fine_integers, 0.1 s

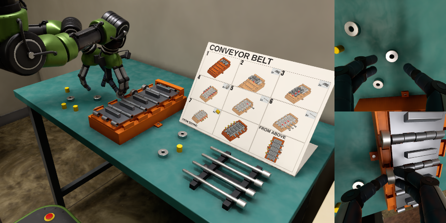R 423 -156 936, 0 -27 -96, 0 -96 27, 9, tips 0 -12 144, 12 14 146, -12 14 146. L 428 3 909, -6 1 -100, 97 -26 -6, 47, tips 0 33 146, 12 -31 146, -12 -32 147. Base. Camera -155 -908 1379, 65 58 -50, 66 -75 0
42323,-15624,93593,28645,-5,-58,890,0,-1175,14400,1151,1405,14623,-1152,1445,14632,42798,329,90934,-24541,-18894,569,4691,0,3272,14552,1151,-3096,14614,-1151,-3163,14663,0,0,0

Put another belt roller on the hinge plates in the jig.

42289,-15609,93333,28649,8,-56,0,0,-117,13931,1152,366,14249,-1151,482,14299,42822,316,90284,-24543,-18898,596,4730,0,3262,14554,1151,-3122,14615,-1151,-3102,14657,-9,7,0
